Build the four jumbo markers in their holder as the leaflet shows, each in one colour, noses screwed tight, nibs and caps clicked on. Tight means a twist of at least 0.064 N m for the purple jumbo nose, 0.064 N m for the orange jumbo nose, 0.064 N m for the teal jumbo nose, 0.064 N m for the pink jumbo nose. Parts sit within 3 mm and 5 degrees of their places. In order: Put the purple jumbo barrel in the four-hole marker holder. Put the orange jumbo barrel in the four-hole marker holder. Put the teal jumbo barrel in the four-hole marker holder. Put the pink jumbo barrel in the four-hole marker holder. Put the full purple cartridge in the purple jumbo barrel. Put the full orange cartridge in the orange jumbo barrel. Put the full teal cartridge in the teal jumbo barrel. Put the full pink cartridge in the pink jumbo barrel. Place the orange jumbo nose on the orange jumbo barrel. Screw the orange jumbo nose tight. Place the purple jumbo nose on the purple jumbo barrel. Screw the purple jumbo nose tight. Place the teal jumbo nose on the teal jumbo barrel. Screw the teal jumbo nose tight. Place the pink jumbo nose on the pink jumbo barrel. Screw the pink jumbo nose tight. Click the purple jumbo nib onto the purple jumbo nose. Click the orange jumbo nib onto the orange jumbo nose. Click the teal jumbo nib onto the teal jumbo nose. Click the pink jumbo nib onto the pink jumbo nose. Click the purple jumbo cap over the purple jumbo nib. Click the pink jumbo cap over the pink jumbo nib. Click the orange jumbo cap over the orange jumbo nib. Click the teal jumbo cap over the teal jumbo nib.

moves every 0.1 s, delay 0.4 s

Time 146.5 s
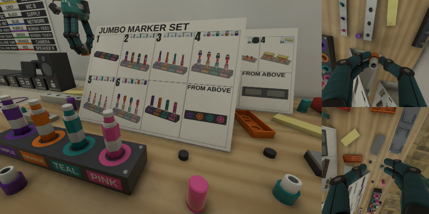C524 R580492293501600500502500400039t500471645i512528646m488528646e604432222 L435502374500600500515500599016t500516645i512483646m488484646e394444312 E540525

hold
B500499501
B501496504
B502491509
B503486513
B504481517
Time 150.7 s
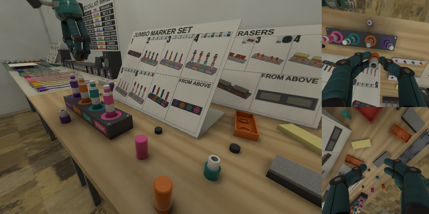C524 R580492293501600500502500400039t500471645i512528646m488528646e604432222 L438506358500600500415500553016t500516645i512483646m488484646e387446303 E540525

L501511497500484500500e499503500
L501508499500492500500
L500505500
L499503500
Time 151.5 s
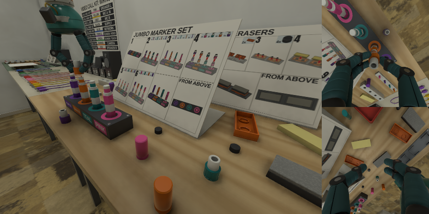C524 R580492293501600500502500400039t500471645i512528646m488528646e604432222 L439515352501600500401501489016t500516645i512483646m488484646e385446300 E540525

L500501500
L500503500500500498500
L500504500499500497500
L500505500
L500505500
L500505500
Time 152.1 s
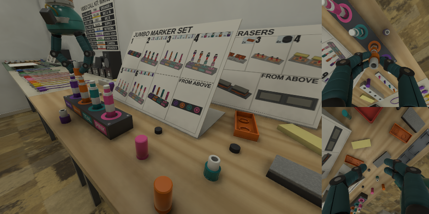C524 R580492293501600500502500400039t500471645i512528646m488528646e604432222 L439516352501600500401501489016t500516645i512483646m488484646e385446300 E540525

L500504499
L500504500
L500505500
L500505500
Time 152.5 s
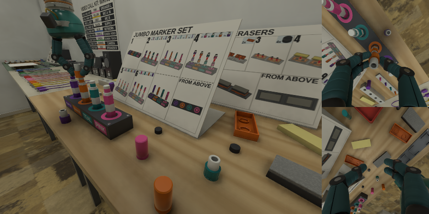C524 R580492293501600500502500400039t500471645i512528646m488528646e604432222 L439518352503600499401503489016t500516645i512483646m488484646e385446300 E540525

L500505499
L500504499
L500503500
hold
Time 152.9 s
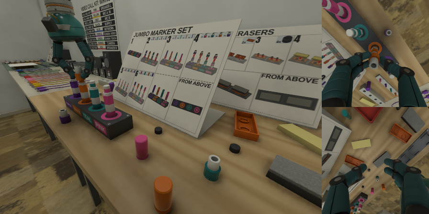C524 R580492293501600500502500400039t500471645i512528646m488528646e604432222 L439520351503600499401503489016t500516645i512483646m488484646e385446301 E540525

L500501500
hold
L500500500
Lt500488496i500511496m500511496
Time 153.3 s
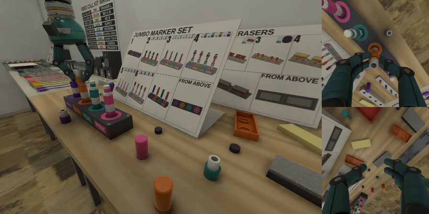C524 R580492293501600500502500400039t500471645i512528646m488528646e604432222 L439521351503600499401503489016t500516645i512483646m488484646e385446301 E540525

L500500500500504500500t500487495i500512495
L501500501500515500500t500486495m500512496
L501500501500529500500
L501501501500543500500i500512496
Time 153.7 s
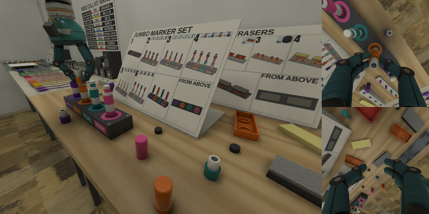C524 R580492293501600500502500400039t500471645i512528646m488528646e604432222 L439522351503600499401503489016t500516645i512483646m488484646e385446301 E540525

L501501501500552500500e502503504
L502501501500556500500
L502501501500557500500
L501501500500557500500
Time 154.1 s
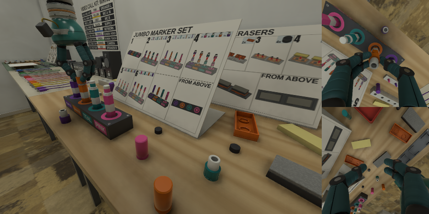C524 R580492293501600500502500400039t500471645i512528646m488528646e604432222 L439522352503600498402503521015t500516646i512483646m488484646e386446301 E540525

L501500500500557500500
L501500500500557500500e500503502
L501501499500556500500
L501501499500556500500
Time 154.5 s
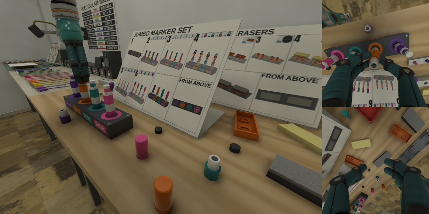C524 R580492293501600500502500400039t500471645i512528646m488528646e604432222 L440522352500600497450503587015t500516646i512483646m488484646e387446303 E540525

L501501499500557501500
L501501499501557500500
L500501498500557500500e497503497
L499500498500557500500
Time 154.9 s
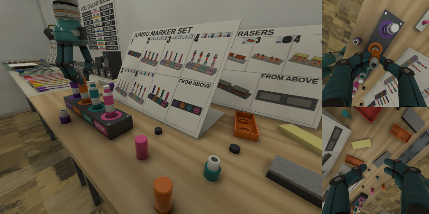C524 R580492293501600500502500400039t500471645i512528646m488528646e604432222 L440522352498600498533503594015t500516646i512483646m488484646e388447304 E540525

L499500499500557500500
L499501499500557500500
L499501499500556501500e496503496
L498500499500556501500
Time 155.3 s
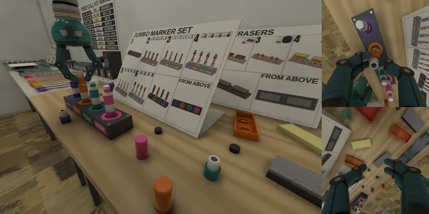C524 R580492293501600500502500400039t500471645i512528646m488528646e604432222 L440522351497600501593503536015t500516646i512483646m488484646e387446304 E540525

L498500499500557500500
L498501500500557500500
L499501500500557500500e497503497
L499500500500557500500
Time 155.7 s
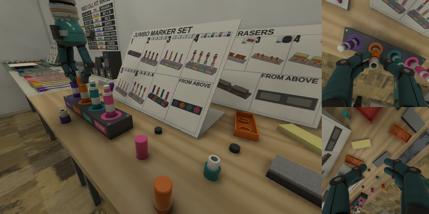C524 R580492293500600500502500400039t500471645i512528646m488528646e604432222 L440522351498600503588503453015t500516646i512483646m488484646e386447302 E540525

L498500500500557500500
L498500501500556500500e499502499
L499500501500548500500
L500500501501526500500
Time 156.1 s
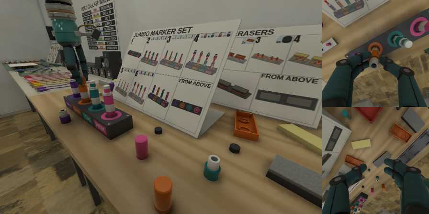C524 R580492293501600500502500400039t500471645i512528646m488528646e604432222 L440522351501600503522503402015t500516646i512483646m488484646e385447300 E540525

hold
L500500500500501500500
hold
hold
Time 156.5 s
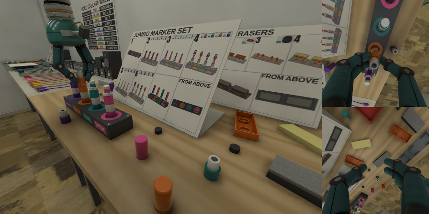C524 R580492293501600500502500400039t500471645i512528646m488528646e604432222 L439522351503600502450503413015t500516646i512483646m488484646e384448300 E540525

L500500500500497500500t500491497i500507498m500507498
L501500500500491501500t500498500i500501500m500501500
L501500500500473501500t500501500i500499500m500499500
L501500500499454501500t500502500i500498500m500498500e502500503
L501501499498446501500t500503499i500497499m500497499
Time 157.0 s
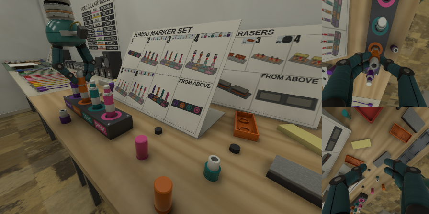C524 R580492293501600500502500400039t500471645i512528646m488528646e604432222 L439522351503600502448503415015t500516646i512483646m488484646e384448300 E540525

L502501499498444500500t500507500i500494500m500494500
L501500500499444500500t500507500i500493500
L500500500499444500500t500504500i500496500e501501502
L500500500499444500500i500499500
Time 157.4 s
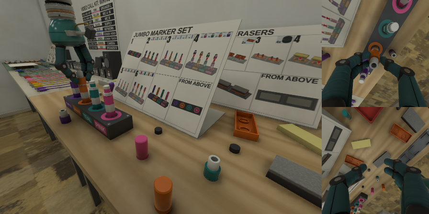C524 R580492293501600500502500400039t500471645i512528646m488528646e604432222 L439522351501600502485502401019t500518646i512482647m488482647e385448301 E540525

L501500501500444500500
L501501501500444500500
L501500501500444500500e500502501
L500500501500444500500
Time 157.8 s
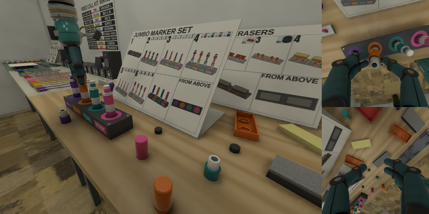C524 R580492293501600500502500400039t500471645i512528646m488528646e604432222 L440523351500600500564500423032t500525646i512475646m488477647e386447302 E540525

L500500501501444500500
L500500500500444501500
L500500500500444500500e500501500
L499500501500444500500
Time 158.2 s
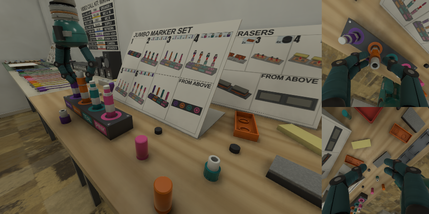C524 R580492293501600500502500400039t500471645i512528646m488528646e604432222 L440523351500600500600500497032t500525646i512476646m488476647e386447303 E540525

L498500501500444500500
L499500501500444500500
L499501500500444500500e500501500
L499501500500444500500
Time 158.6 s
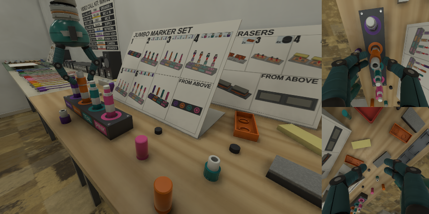C524 R580492293501600500502500400039t500471645i512528646m488528646e604432222 L440523351500600500568500573032t500525646i512476646m488476647e386446303 E540525

L499500500501444500500
L499500499500444501500
L499500499500444500500e500502500
L500500500500444500500
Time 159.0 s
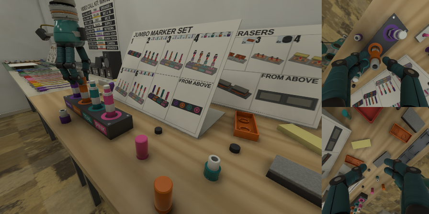C524 R580492293501600500502500400039t500471645i512528646m488528646e604432222 L439523352500600500490500600032t500525646i512476646m488476647e386446302 E540525

L500500500500444500500
L500500499500444500500
L500500499501448500500e499501499
L500500499500468500500
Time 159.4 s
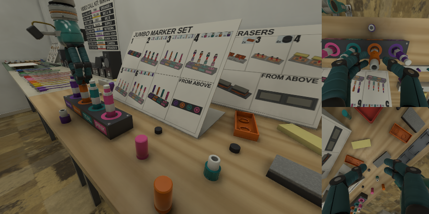C524 R580492293501600500502500400039t500471645i512528646m488528646e604432222 L439523351499600500419500558032t500525646i512476646m488476647e386446302 E540525

L500500500500489500500
hold
hold
L501500500500504500500t500495500i500504500m500505500
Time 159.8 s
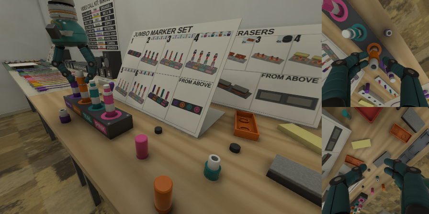C524 R580492293501600500502500400039t500471645i512528646m488528646e604432222 L439523351499600500402499480032t500525646i512476646m488476647e386445302 E540525

L501500500500511500500t500488500i500511500m500512500
L500500501500529500500i500511500
L500500502500547500500t500496499i500503500m500504499
L500500502500554500500t500492496i500504498m500506497e500502501
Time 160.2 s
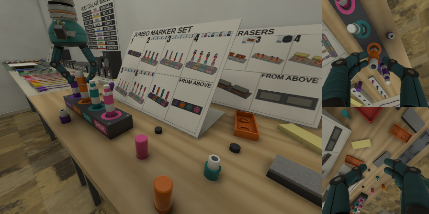C524 R580492293501600500502500400039t500471645i512528646m488528646e604432222 L439523351499600500405499470032t500525646i512476646m488476647e386445302 E540525

L501500501500556500500t500487493i500508496m500510495
L501500501500556500500t500486493i500510496m500512495
L501501500500556500500t500485494i500511496m500513495
L502500500500556500500e499503500
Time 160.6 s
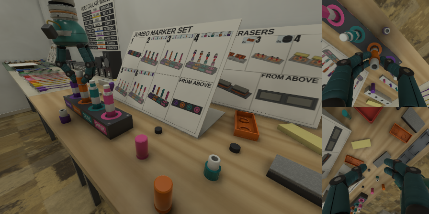C524 R580492293501600500502500400039t500471645i512528646m488528646e604432222 L439522351499600500401499512018t500518647i512483647m488483648e386445302 E540525

L502500500500557500500i500510497
L502500500500557500500
L502500499500556500500
L502500498500556500500e498502499
